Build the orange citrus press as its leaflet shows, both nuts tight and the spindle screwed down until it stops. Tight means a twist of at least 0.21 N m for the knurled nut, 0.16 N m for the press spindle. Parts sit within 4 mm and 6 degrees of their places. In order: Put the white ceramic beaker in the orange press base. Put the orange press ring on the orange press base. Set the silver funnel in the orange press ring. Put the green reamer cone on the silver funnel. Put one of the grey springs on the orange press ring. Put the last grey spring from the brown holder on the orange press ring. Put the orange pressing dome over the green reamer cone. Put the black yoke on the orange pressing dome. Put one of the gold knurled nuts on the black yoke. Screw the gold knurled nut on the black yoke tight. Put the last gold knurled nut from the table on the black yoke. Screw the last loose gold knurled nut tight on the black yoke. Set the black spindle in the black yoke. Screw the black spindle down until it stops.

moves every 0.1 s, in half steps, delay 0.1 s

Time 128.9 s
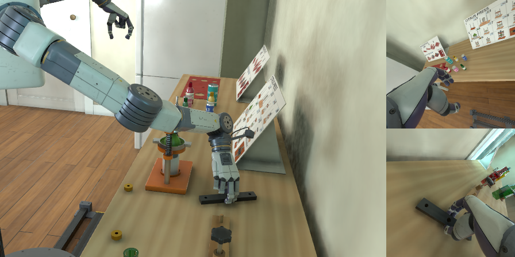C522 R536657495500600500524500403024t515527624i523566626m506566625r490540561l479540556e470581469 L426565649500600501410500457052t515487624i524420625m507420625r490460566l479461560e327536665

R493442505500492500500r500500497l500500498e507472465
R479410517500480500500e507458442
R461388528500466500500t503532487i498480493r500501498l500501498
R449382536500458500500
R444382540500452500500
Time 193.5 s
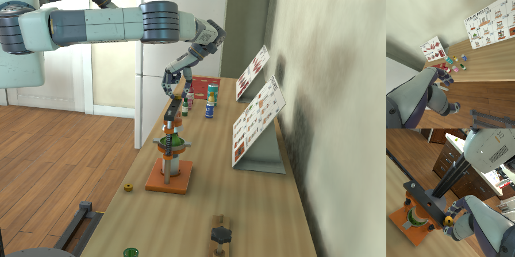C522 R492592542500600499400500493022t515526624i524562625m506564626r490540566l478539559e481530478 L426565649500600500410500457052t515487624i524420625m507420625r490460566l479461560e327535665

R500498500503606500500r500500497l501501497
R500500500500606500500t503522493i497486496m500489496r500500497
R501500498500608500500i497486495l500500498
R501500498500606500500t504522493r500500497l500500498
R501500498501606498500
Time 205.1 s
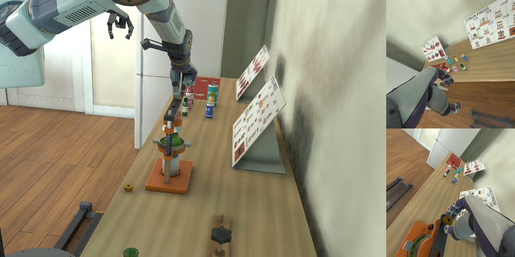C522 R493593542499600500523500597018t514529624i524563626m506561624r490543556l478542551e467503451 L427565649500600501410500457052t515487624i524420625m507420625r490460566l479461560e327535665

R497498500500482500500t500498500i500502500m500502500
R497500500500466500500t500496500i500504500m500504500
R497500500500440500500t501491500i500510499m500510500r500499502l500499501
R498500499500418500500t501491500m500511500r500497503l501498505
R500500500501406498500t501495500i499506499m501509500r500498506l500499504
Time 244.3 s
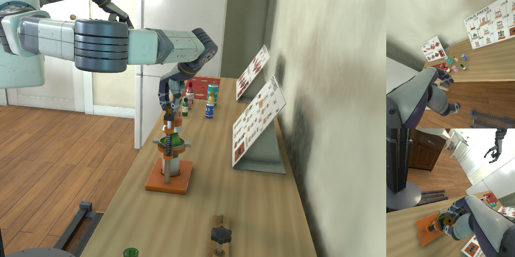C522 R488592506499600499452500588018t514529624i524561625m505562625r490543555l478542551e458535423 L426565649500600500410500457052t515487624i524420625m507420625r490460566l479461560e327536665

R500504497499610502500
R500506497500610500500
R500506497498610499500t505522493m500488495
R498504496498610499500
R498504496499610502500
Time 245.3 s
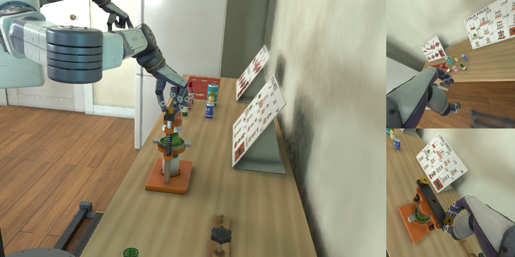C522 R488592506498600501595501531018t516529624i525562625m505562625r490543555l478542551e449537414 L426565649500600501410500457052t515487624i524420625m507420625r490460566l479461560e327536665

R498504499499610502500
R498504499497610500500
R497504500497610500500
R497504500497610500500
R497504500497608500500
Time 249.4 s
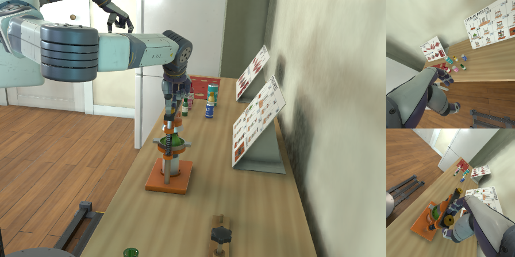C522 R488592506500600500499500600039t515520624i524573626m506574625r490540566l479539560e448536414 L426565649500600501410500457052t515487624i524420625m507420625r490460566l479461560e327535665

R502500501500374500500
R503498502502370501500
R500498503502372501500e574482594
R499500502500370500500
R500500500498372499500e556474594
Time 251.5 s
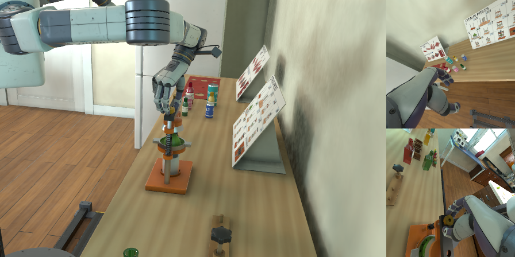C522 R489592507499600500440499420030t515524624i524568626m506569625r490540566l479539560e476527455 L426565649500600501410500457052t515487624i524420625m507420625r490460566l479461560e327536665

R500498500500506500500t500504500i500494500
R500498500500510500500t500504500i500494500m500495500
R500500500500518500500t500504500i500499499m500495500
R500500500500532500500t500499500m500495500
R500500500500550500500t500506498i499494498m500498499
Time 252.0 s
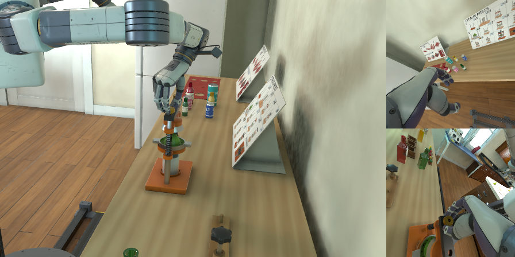C522 R488592506499600500433499426022t515527625i524565626m506564626r490540566l479539560e476527455 L426565649500600501410500457052t515487624i524420625m507420625r490460566l479461560e327536665

R500500500500574500500t501514496i499490498m500495497r500500497l500500498
R501502498500594500500t502518495i498489498m500494497
R501500498500606500500r500500497l501500497
R500500500500608500500t504517495i498490497m499493497r500500497l501501497
R500500500500606500500t505519494i498489496m499492496r500500497
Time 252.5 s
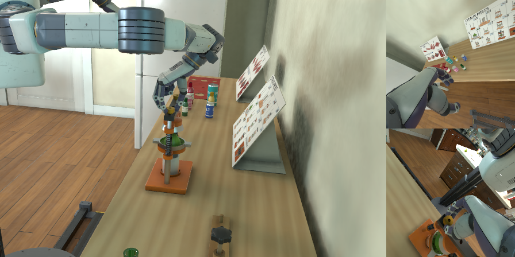C522 R489592506499600500401500484020t513529624i524563626m506564625r490540563l479539557e474530448 L426565649500600500410500457052t515487624i524420625m507420625r490460566l479461560e327536665

R500500500500608500500t505521493i498488496m499491496r500500497l500500498
R500500500500608500500t505523492i498487495r500500497l500500498
R500500500500608500500t504522493i498486496l500500498
R498500499500608500500r500501497l500501498
R498500499498606499500l500501498
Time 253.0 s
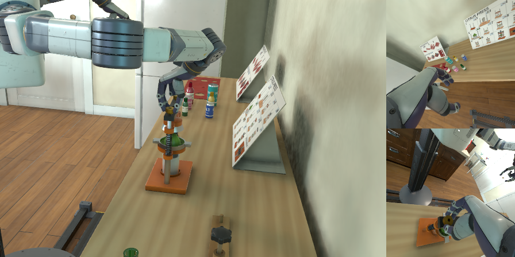C522 R489592506499600500425500566019t515529624i525563626m505562624r490540559l479540554e464534431 L427565649500600500410500457052t515487624i524420625m507420625r490460566l479461560e327536665

R498500499497608500500
R498500499500608500500
R498500499500608500500r499501499l500501499
R498500499498608499500
R498502499498606499500
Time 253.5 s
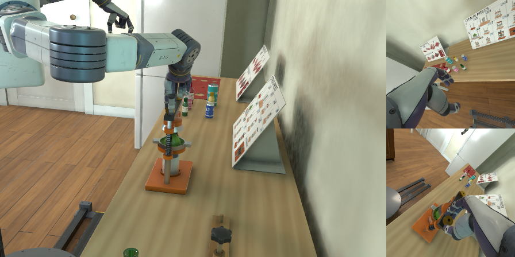C522 R489592506498600499502501600019t514529624i525563626m505562624r490541557l478542552e450537415 L426565649500600500410500457052t515487624i524420625m507420625r490460566l479461560e327536665

R497502500498606499500t506522493i497486495r500502499
R497500500498606499500
R499500502498608499500
R499500502498608499500
R499500502498608499500
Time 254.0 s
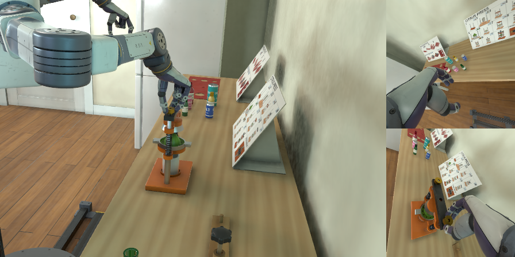C522 R489592506497600501578502563019t515529624i524563626m505562624r490543556l478542551e444538411 L427565649500600501410500457052t515487624i524420625m507420625r490460566l479461560e327536665

R499500502498608499500
R500500503498610499500
R500500503497608500500
R500500503497608500500
R500500503496608499500
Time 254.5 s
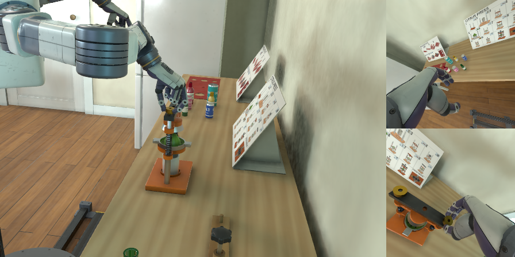C522 R488592506498600504598502481019t515529624i524563626m505562624r490543556l478542551e459537424 L426565649500600501410500457052t515487624i524420625m507420625r490460566l479461560e327536665

R500500503496608499500
R500500503497608500500t505523492m500494498
R500500503497600500500
R500500503497588500500
R503498502497564500500
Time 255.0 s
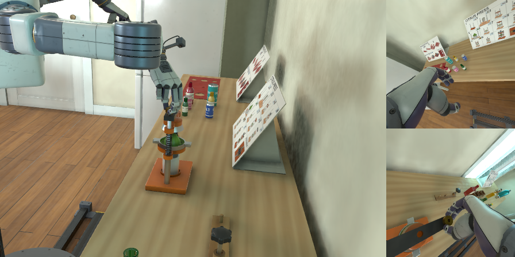C522 R488592506501600503551502414019t514529624i524563626m505562624r490543556l478542551e473537444 L426565649500600501410500457052t515487624i524420625m507420625r490460566l479461560e327536665

hold
R503500500500510500500
hold
hold
R504500501497496500500t504516495i498490497m500495498e501482506
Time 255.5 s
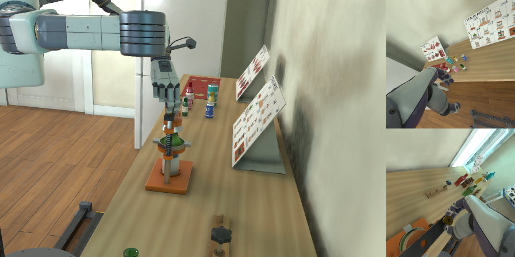C522 R488592506502600503531502405019t514529624i524563626m505562624r490543556l478542551e475532449 L426565649500600501410500457052t515487624i524420625m507420625r490460566l479461560e327536665

R504500501497492500500t501505499i499497499m500499499e499474504
R504498501497480500500t500499500i500501500m500501500
R502498501499464502500t500497500i500504500m500504500
R502500501497436500500t500495500i500506500m500506501
R502500501498410499500t501491499i500511499m500511500r500499502l500500503e473494446
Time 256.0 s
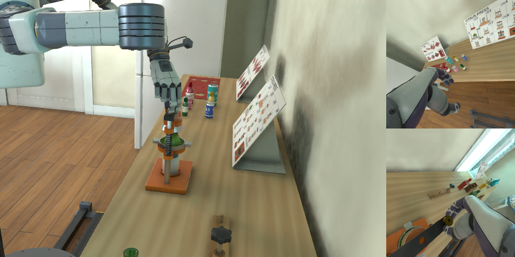C522 R489592507501600502545501411024t514526624i524566626m505565625r490543556l478542551e474529449 L426565649500600500410500457052t515487624i524420625m507420625r490460566l479461560e327536665

R500500500498388499500t501494500i500508499m501509500r500498506l501498505
R498498499498378499500t501497500i500504500m501505500r500498505l501497505
R497500498498372499500r500497504l501498504e422518386
R498500499498372499500r500498503l500500503
R498500499498376499500m500499500r500499503l500500502
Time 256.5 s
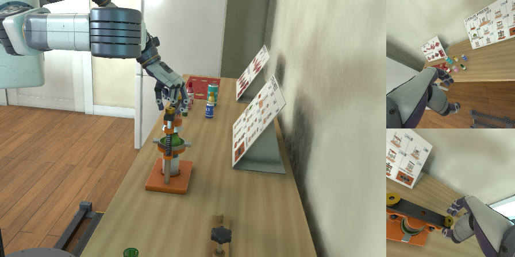C522 R488592507500600501598500482039t515520624i524574626m506574625r490540562l479539557e464530431 L426565649500600500410500457052t515487624i524420625m507420625r490460566l479461560e327536665

R498500499498382499500l500500502
R498498499501390498500r500500502
R500500500501396498500r500501502
R503500500502402501500
R503500500502406501500
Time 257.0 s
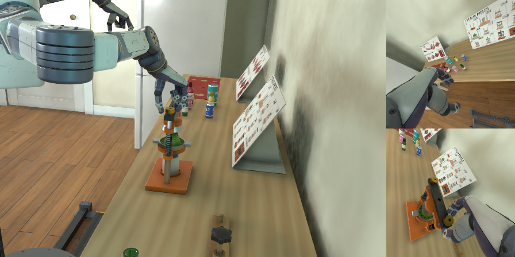C522 R488592506501600499575500567039t515520624i524574626m506573625r490540565l478539559e445537412 L426565649500600500410500457052t515487624i524420625m507420625r490460566l479461560e327536665

R504500501502408501500
R502500501502408501500e516490512
R502498501500404500500
R500498503500402500500
R499500502500392500500e559482548
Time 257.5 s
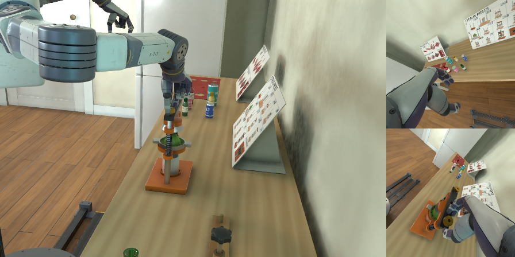C522 R488592506500600499509501600039t515520624i524574626m506573625r490540566l478539559e446537412 L426565649500600501410500457052t515487624i524420625m507420625r490460566l479461560e327536665

R499500502500382503500
R502500501500374503500e580474580
R502500501500372503500
R502498501500372500500
R498498499499372502500e567488596
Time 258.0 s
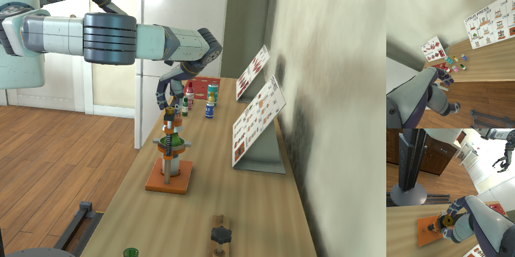C522 R488592507500600500423500564039t515520624i524574626m506573625r490540566l478539559e462532427 L427565649500600501410500457052t515487624i524420625m507420625r490460566l479461560e327536665

R498500499499370502500e557478596
R500500500497370500500
R500502500498370499500e537478582
R502500501498370499500
R500498500497382500500
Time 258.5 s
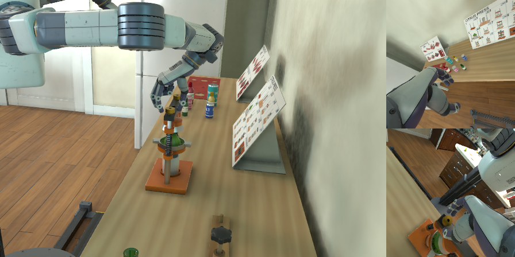C522 R488592507500600501406500467039t515520624i524574626m506573625r490540566l478539559e474529448 L427565649500600501410500457052t515487624i524420625m507420625r490460566l479461560e327536665

R500498500497400500500e512484540
R501500498498434499500
R501500498498466499500
hold
hold
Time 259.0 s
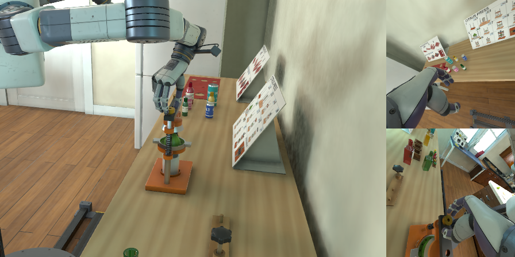C522 R488591507499600499441499419039t515520624i524574626m506573625r490540566l478539559e476526456 L426565649500600501410500457052t515487624i524420625m507420625r490460566l479461560e327536665

Rt500501500i500498499
R500502500t500505500i500494499m500496500
Ri500494500
R501504498500504500500t500504500m500496500
R501504498t500504500i500496500m500496500
R501504498500508500500i500495500m500496500
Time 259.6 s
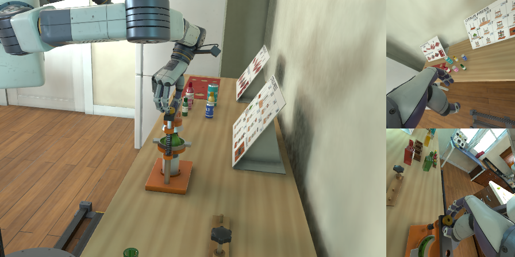C522 R488592507499600499441499420029t515524624i524568625m506569625r490540566l478539559e476526456 L426565649500600501410500457052t515487624i524420625m507420625r490460566l479461560e327536665

R500502500500512500500t500504500i500495500m500496500
R500500500500524500500t500504500i500495500m500496500
R500500500500538500500t500504500i500501500m500496500
R502500501501560498500t500501500i499498500m500499500
R502500501501584498500t501510497i499494498m500496498r500500499l500500499
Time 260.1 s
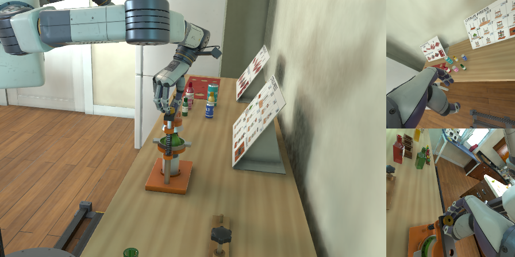C522 R488592506499600499429499429022t515528625i524564626m506565625r490540566l478539559e476527455 L426565649500600501410500457052t515487624i524420625m507420625r490460566l479461560e327536665

R500500500501602498500t502516495i498489497m500493497r500500497l501500497
R500500500500608500500
R500500500500608500500i498488497m500493498r500500497
R500500500500606500500r500500497l501500498
R500500500500608500500l500500498
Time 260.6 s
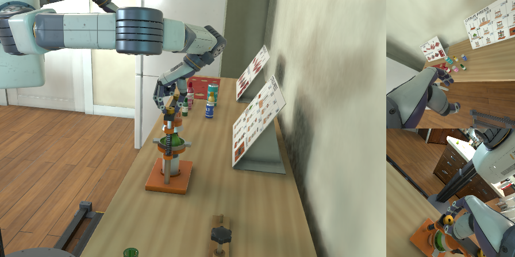C522 R489592506500600499400500499019t514530624i524564626m506564625r490540563l479539556e472531444 L427565649500600501410500457052t515487624i524420625m507420625r490460566l479461560e327536665

R500500500498608499500t503515496r500500497l500500498
R500500500498608499500r500500497l500500498
R500500500500608497500l500501498
R500500500501608498500t503518495i498488496m499493497r500501498l500501498
R500500500501608498500t504520494i497487496m499492497l500501498
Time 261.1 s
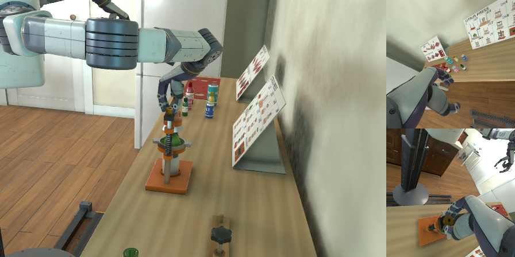C522 R488592506500600498435501576019t515529624i525563626m506563625r490540559l479540553e461535426 L426565649500600500410500457052t515487624i524420625m507420625r490460566l479461560e327536665

R500500500500608500500t504523492i497486495m500492496r500501499
R500500500500608500500t504521494i497487496m500493497r499501499l500501499
R500500500500608500500t504521493
R500500500498608499500t504522492i497486495m500492497r500501499
R500500500498608499500r500501499
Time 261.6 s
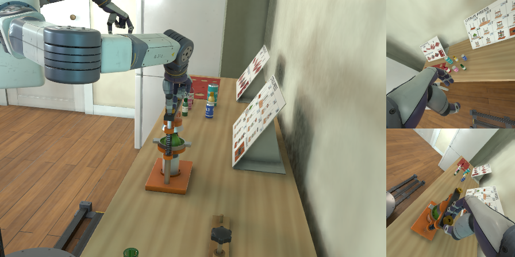C522 R488592506499600498516502599019t515529624i525563626m506562625r490541557l478541551e447538413 L426565649500600500410500457052t515487624i524420625m507420625r490460566l479461560e327536665

R499500502500608500500
R499500502500608500500
R499500502500610500500
R499500502498610499500
R500500503498610499500
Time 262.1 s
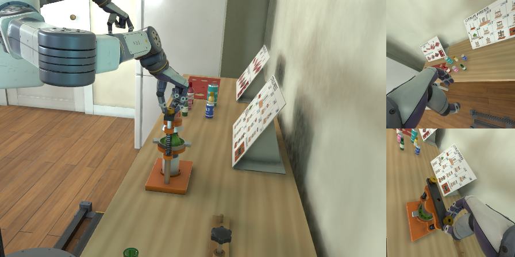C522 R488592506498600500586502551018t515529624i524563626m506563625r490542556l478542551e447538413 L427565649500600501410500457052t515487624i524420625m507420625r490460566l479461560e327536665

R500500503498610499500
R502500501498608499500
R500500500497608500500
R502500501497610500500
R500500503497610500500
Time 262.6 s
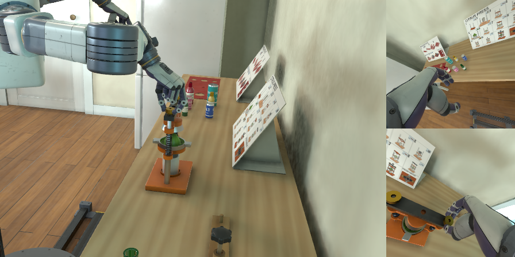C522 R488592506500600503595501467019t514529624i524563626m506563625r490542556l478542551e464536430 L426565649500600501410500457052t515487624i524420625m507420625r490460566l479461560e327536665

R499500502497608500500
R499500502499596502500
R500498500499582502500
R500498500499552502500
Rt506522493r500501499
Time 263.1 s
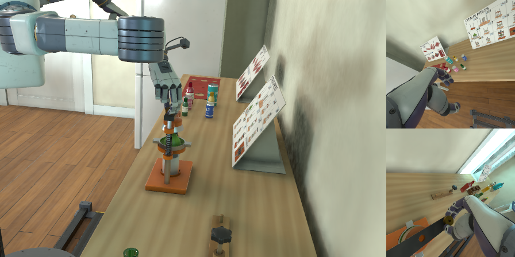C522 R488592506502600502542501409018t514529624i524563626m506563625r490542556l478542551e474533448 L427565649500600501410500457052t515487624i524420625m507420625r490460566l479461560e327536665

R500498500498506503500
hold
Rt505519494i498488496m500493497
Rt504516496i498490497m500495498
R502500501500498500500t502508498i499495498m500498499e499482504
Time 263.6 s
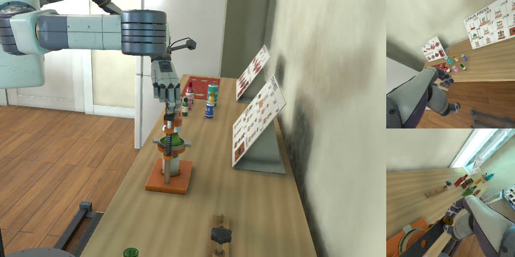C522 R488592506502600501532500405019t516529624i524563626m506562625r490543556l478542551e475532450 L426565649500600501410500457052t515487624i524420625m507420625r490460566l479461560e327536665

Rt499500500i499500500m500499500e499480504
R502500501500488500500t500498500i500502500m500502500
R502500501500474500500t500496500i500504500m500504500
R502500501500450500500t500491500i500511500m500510500r500499502l500499501
R502500501497424500500i499509500m500510500r500497503l501498503e481490460
